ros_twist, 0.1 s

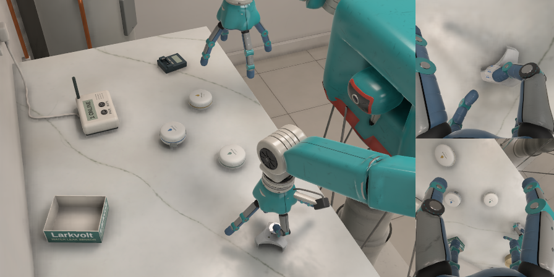R 401 -121 253, 0 0 -100, 0 100 0, 126, tips 0 -73 123, 72 0 123, 0 72 123, -72 0 123. L 428 150 27, -1 -3 -100, -1 100 -3, 32, tips 0 23 111, 96 0 109, 0 -23 111, -93 0 111. Camera 741 640 811, -24 -67 -70, -94 34 0

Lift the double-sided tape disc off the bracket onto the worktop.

right_twist: {linear: {x: 0.000, y: 0.000, z: 0.000}, angular: {x: 0.00, y: 0.00, z: 0.00}}
right_gripper: {position: 0.126}
right_thumb: {thumb_x: 0.000, thumb_y: 0.000, thumb_z: 0.000}
right_index: {index_x: 0.000, index_y: 0.000, index_z: 0.000}
right_middle: {middle_x: 0.000, middle_y: 0.000, middle_z: 0.000}
right_ring: {ring_x: 0.000, ring_y: 0.000, ring_z: 0.000}
left_twist: {linear: {x: -0.004, y: 0.047, z: 0.006}, angular: {x: 0.00, y: 0.00, z: 0.00}}
left_gripper: {position: 0.033}
left_thumb: {thumb_x: 0.000, thumb_y: 0.000, thumb_z: 0.000}
left_index: {index_x: 0.000, index_y: 0.000, index_z: 0.000}
left_middle: {middle_x: 0.000, middle_y: 0.000, middle_z: 0.000}
left_ring: {ring_x: 0.000, ring_y: 0.000, ring_z: 0.000}
